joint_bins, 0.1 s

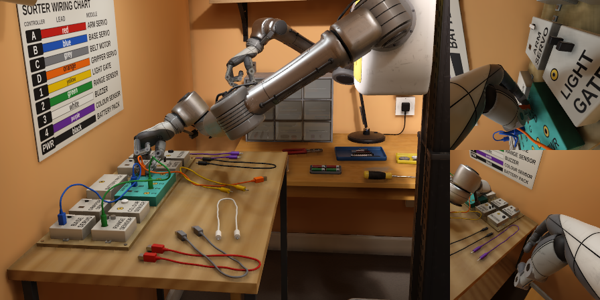R joints 5 55 7 131 75 -81 23, 497 -345 201, -12 32 -94, 94 34 0, 10, tips 17 32 122, 18 70 123, 6 47 80, -11 44 71. L joints 56 19 -77 77 8 -98 56, 709 126 51, 4 70 -72, -100 3 -3, 0, tips 17 -41 133, 17 -62 134, 7 -49 68, -12 -47 60. Torso joints 760. Base. Camera 206 1549 545, 18 -94 -28, -98 -18 -4

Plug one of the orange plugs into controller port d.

128 128 128 128 128 128 128 25 128 128 128 128 128 128 128 128 128 128 128 128 128 128 128 128 128 128 128 0 126 141 136 125 115 137 128 128 128 128 128 128 128 128 128 128
